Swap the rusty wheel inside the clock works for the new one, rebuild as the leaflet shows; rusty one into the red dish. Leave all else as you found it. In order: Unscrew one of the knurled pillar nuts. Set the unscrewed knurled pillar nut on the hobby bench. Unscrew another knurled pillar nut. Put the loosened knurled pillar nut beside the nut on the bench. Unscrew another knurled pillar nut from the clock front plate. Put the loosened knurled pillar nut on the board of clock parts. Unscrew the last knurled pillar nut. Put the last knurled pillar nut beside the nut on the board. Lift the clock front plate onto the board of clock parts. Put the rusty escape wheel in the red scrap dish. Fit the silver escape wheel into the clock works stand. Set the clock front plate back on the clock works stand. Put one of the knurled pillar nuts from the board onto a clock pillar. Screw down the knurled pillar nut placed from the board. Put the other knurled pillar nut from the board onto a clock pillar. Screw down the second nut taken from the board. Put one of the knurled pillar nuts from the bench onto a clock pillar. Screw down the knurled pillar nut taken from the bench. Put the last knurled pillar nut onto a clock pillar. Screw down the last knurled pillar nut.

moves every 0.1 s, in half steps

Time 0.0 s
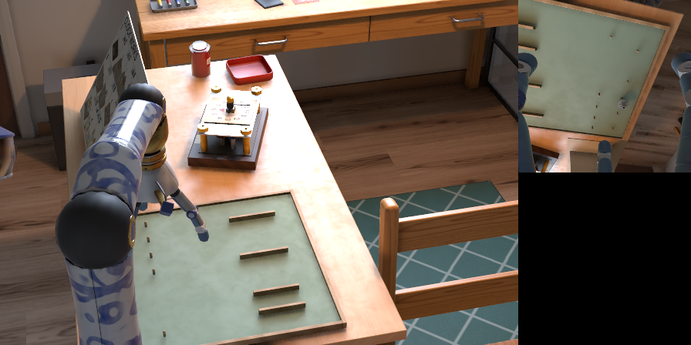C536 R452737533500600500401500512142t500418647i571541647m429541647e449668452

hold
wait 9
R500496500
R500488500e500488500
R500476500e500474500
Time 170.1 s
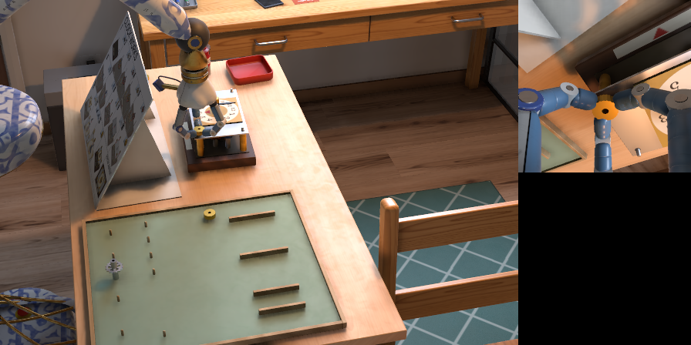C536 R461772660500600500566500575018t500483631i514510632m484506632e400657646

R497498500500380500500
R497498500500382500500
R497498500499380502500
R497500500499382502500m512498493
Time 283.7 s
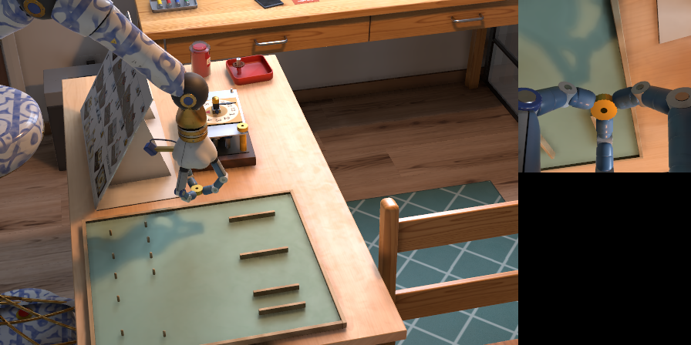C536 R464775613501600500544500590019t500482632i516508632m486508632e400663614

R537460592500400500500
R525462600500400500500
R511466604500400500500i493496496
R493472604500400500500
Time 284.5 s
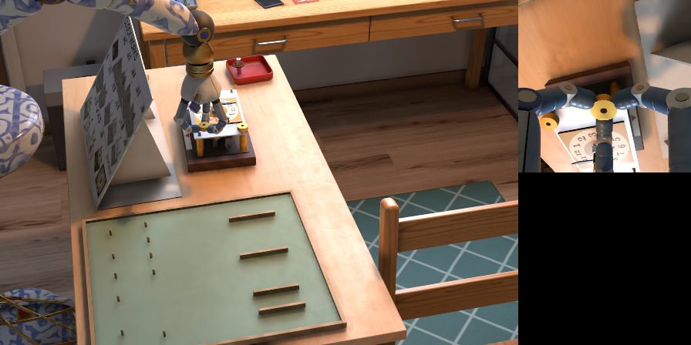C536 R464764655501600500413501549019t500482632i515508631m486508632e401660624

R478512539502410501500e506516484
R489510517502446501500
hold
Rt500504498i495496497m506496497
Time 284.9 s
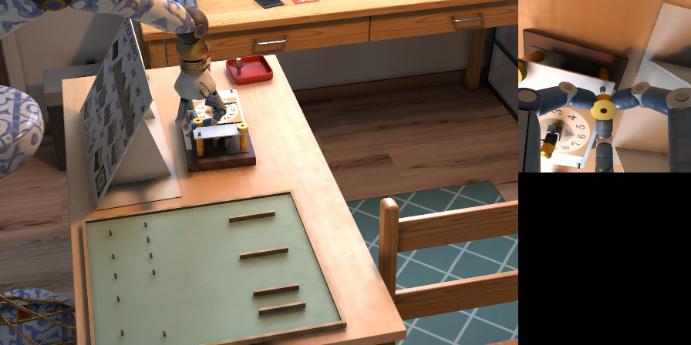C536 R460766660500600500400500508019t500482632i515508631m486508632e402662622

R501498498t500503498i496497498m504496497
hold
R502504501
R500510503t500504498
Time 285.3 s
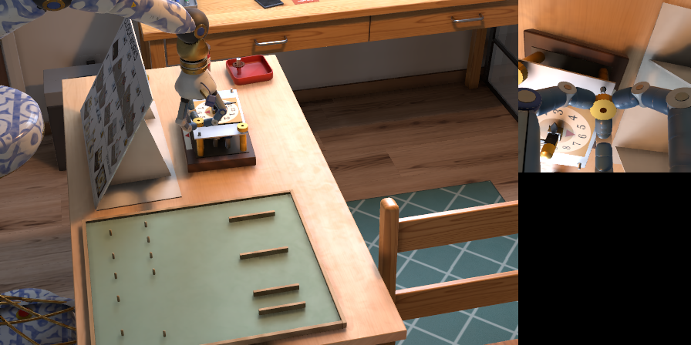C536 R461766660500600500400500508020t500481632i516508632m485507632e402663622

R500512503
R499512502500498500500
R499510502
R500508500
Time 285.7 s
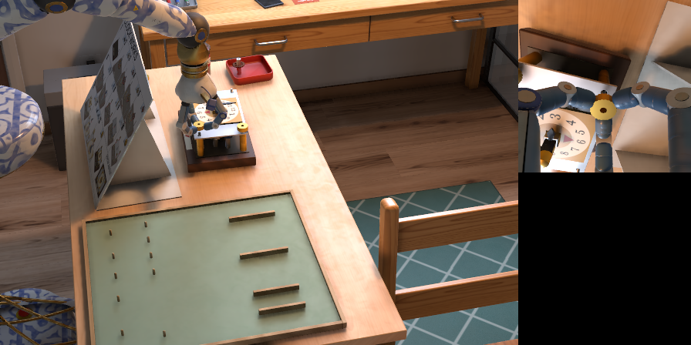C536 R461769660500600500400500508020t500481632i516508632m485507632e403664622

R500508500
R500510500
R500510500
R499508502
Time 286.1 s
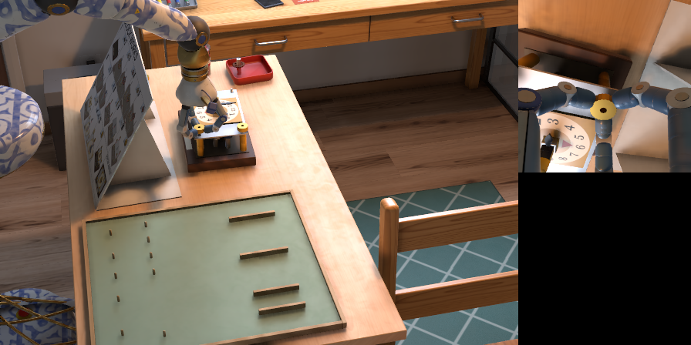C536 R461771660500600500400500508020t500481632i516508632m485507632e403665622

R499508502i496496497
R500508500
R500506500
hold
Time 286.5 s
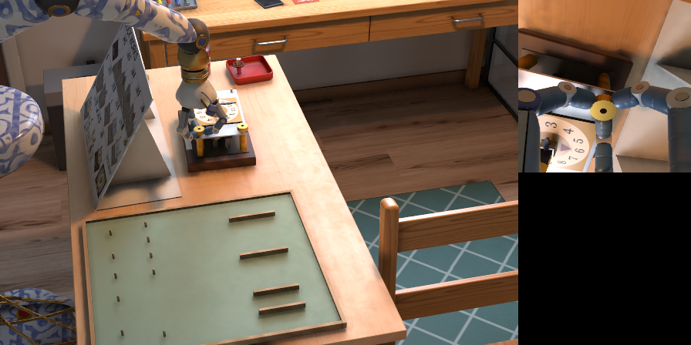C536 R460772661500600500400500508019t500481632i516508631m485507632e404666622

Rt500505498i495496497m505496497
Rt500506497i494495496m506496496
R500504500500512500500t500507496i492494495m508495495
R502504501500554500500t500508496m509494494
R502502501500598500500i491494495
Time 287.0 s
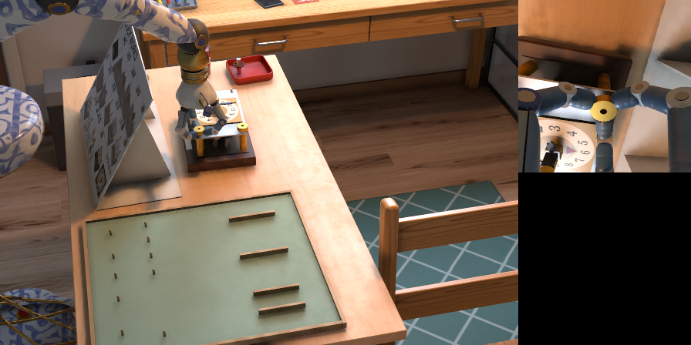C536 R461773661500600500403500525019t500482631i516507631m486508631e404665624

R504502501500618500500m508493495
R504502501500622500500
R503502500500620500500i491494494
R503502500500620500500
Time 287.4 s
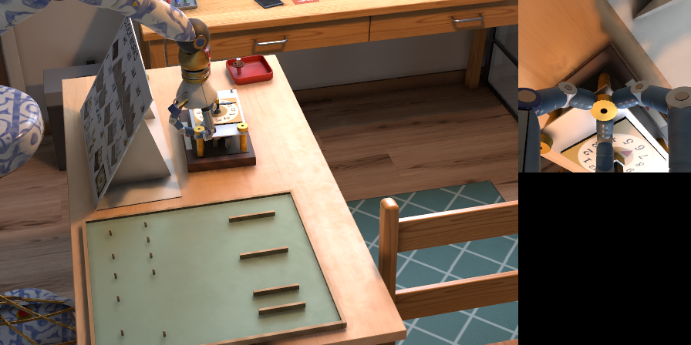C536 R461773661501600500457500590018t500482631i516507631m487508631e403661631

R504502498500622500500
R503502497500622500500
R503502497502620501500i490495494m507492495
R501502498502620501500
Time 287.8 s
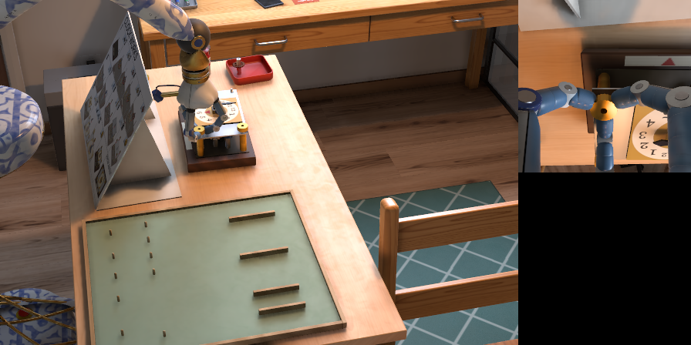C536 R462773660501600500544500590018t500482631i516507631m487508631e402659639

R500502497500622500500
R501502496500622500500
R500502497500620500500
R500502497500620500500
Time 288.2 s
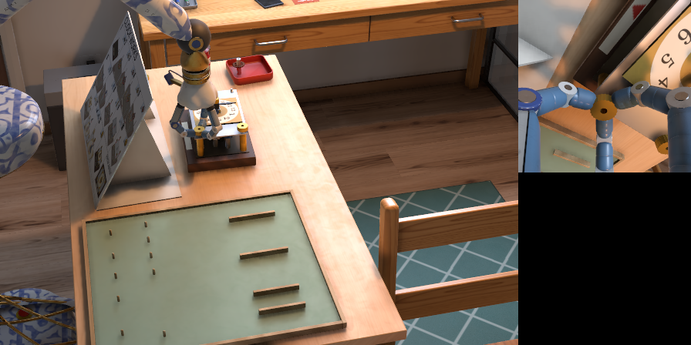C536 R461773660500600500598500521018t500482631i516507631m486508631e400658647

R500502497500622500500
R500502497500622500500
R498502499500620500500
R498502499500622500500
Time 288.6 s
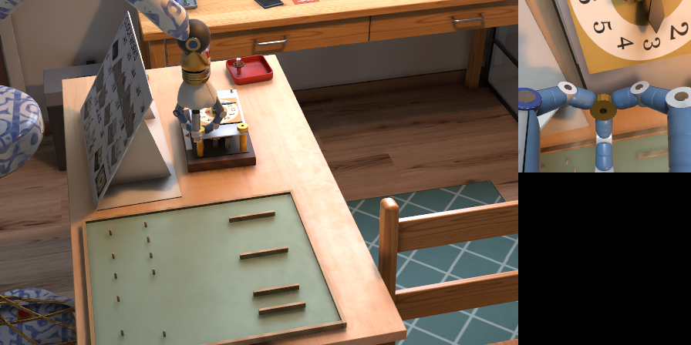C536 R461773659500600500577500437018t500482631i515507631m486507631e399658655

R497502500500622500500
R497502500500622500500
R497502500500620500500
R497502500500620500500
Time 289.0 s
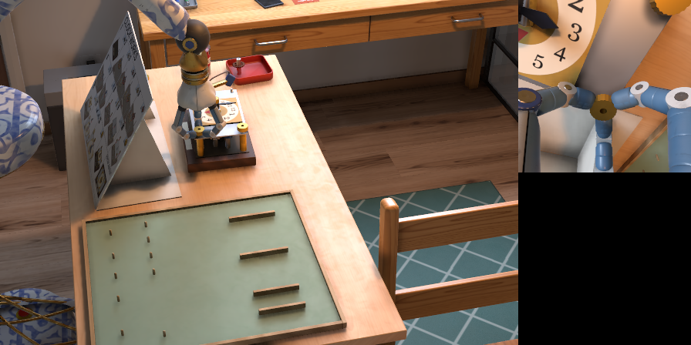C536 R460773660500600500499500400018t500482631i515507631m486507632e398659663

R499502502500622500500e496508533
R500502503500622500500i492494495m507492495
R500502503500622500500
R500502503498608499500
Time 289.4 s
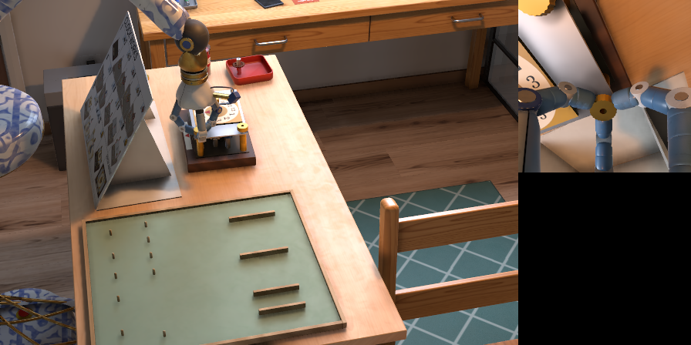C536 R460773660500600501421500439018t500481631i515507631m486507632e397661671

R502502501498566499500
hold
hold
R500500500500500500500
hold
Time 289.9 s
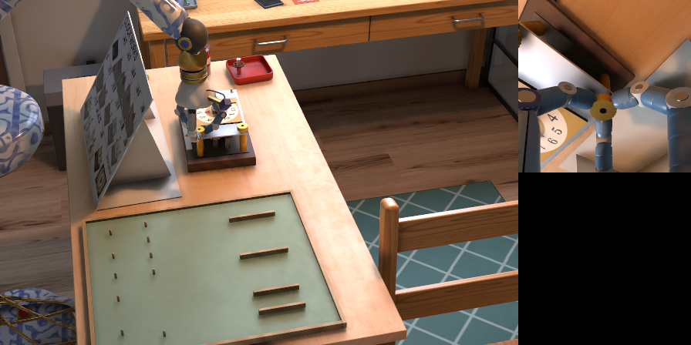C536 R460773660501600500406501465019t500481632i515507631m486507632e396662674

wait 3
R500500500500498500500t500505497i495497497m504495497
R502500501500488500500t500501500i499500500m501499500
R502500501499448502500t500499500i501500500m499500500
R502500501499404502500t500498500i501500500m499501500
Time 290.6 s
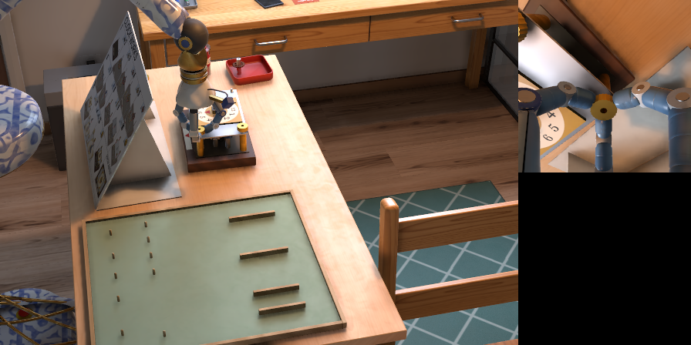C536 R460772660500600500414500449021t500481632i516509632m485508632e396661672

R500500500500384500500t500498500i502500500m498501500
R500498500500382500500t500497500i502500500m498501500
R500496500500380500500t500496500i504502500m495504500
R502496501500382500500t500497500i504503500
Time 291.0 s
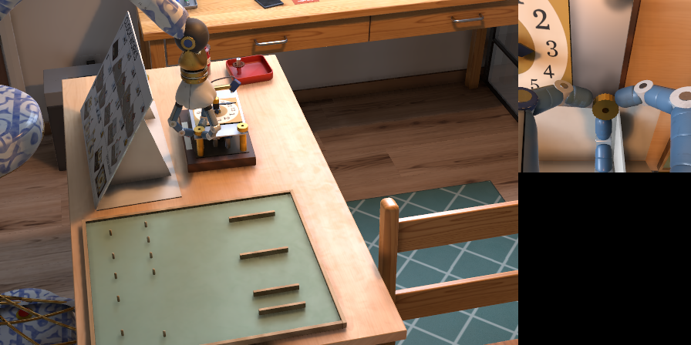C536 R460772660500600500485500401027t500477632i519510632m482509632e397658665

R501496498500382500500i504503500
R501498498500380500500i501501500
R500500500500382500500t500500501i500500501
R500500500500382500500
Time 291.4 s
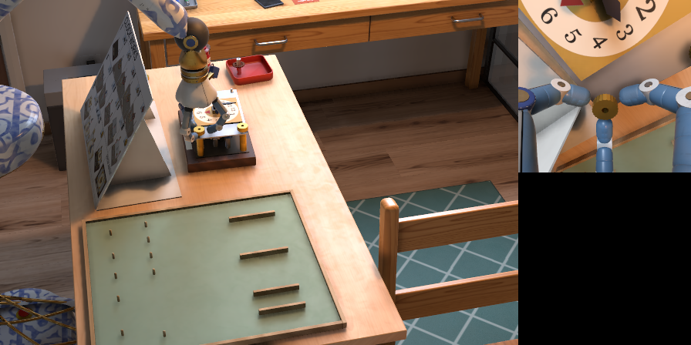C536 R461772660501600500568499427033t500476632i522512632m479512632e398657657

R498500499499382502500
R498498499499382502500
R500498500502382501500
R500500500502382501500
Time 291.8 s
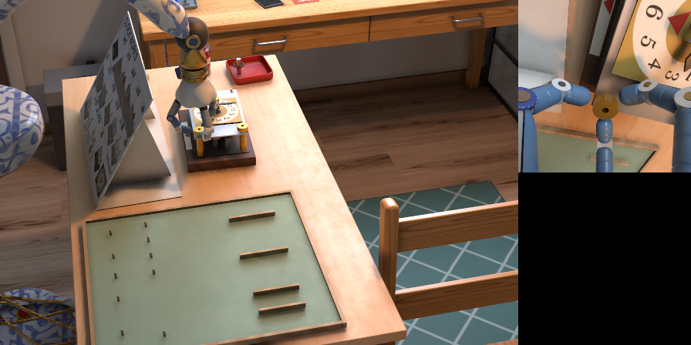C536 R461772660501600500600499506033t500476633i521512633m479512632e399656649

R501500498500380500500
R500500500500382500500
R500500500500382500500
R500498500500382500500
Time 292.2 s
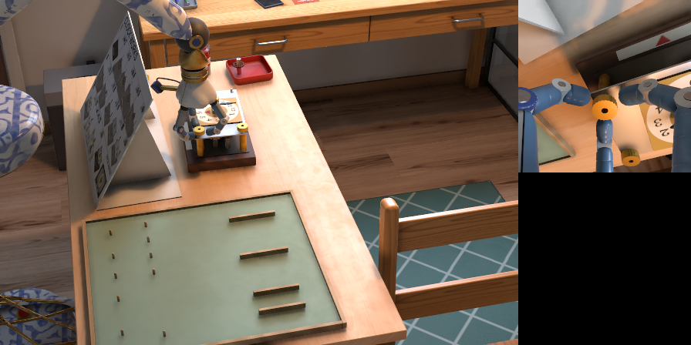C536 R461772660501600500557500582033t500476633i521512633m479512632e401658641

R500498500500380500500
R498500499500382500500
R500500500500382500500
R500500500500380500500
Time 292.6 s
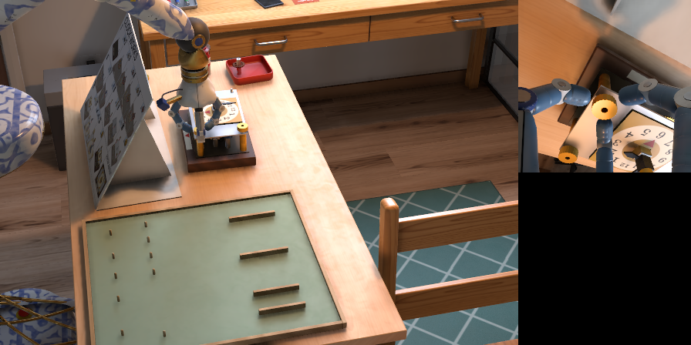C536 R461772660500600500472500596033t500476633i521512633m479512632e402660633

R500500500500380500500
R500502500500382500500
R500502497500382500500
R501502498500390500500
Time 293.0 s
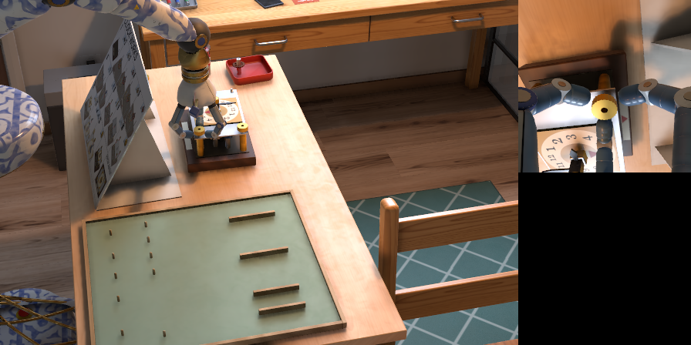C536 R461772660500600500408500538033t500476633i521512633m479512632e403663625

R500502500501430498500
R499500502501476498500
hold
R500500500
